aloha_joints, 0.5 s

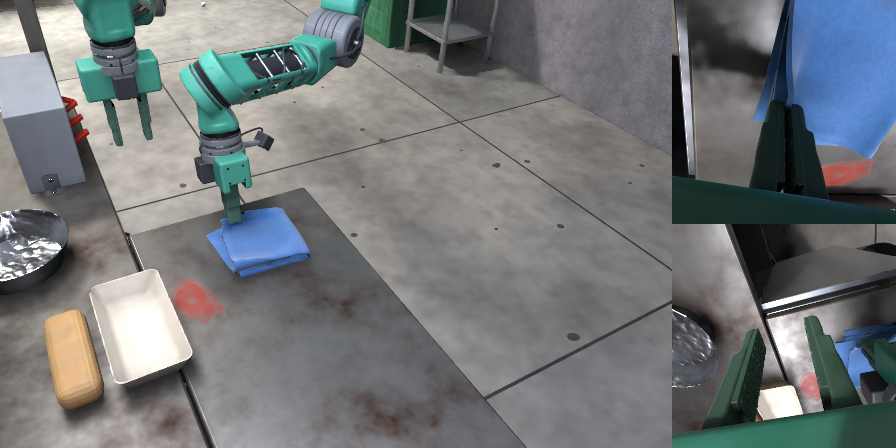R joints -28 -3 59 56 120 147 103, 452 -1 1079, 0 0 -100, -71 71 0, 36. L joints -12 -14 41 76 131 122 103, 459 171 956, 10 10 -99, 70 70 14, 3. Torso joints 450. Base. Camera 1133 538 1561, -75 -21 -62, -29 96 3
[-0.201, -0.239, 0.716, 1.318, 2.286, 2.129, 1.803, 0.03, -0.481, -0.053, 1.034, 0.983, 2.100, 2.569, 1.795, 0.35, 0.450, 0.000, 0.000, 0.000]

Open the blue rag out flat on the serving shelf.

[-0.014, -0.196, 0.834, 1.254, 2.222, 2.336, 1.489, 0.00, -0.585, 0.072, 0.866, 0.975, 2.185, 2.460, 1.985, 0.35, 0.450, 0.000, 0.000, 0.000]
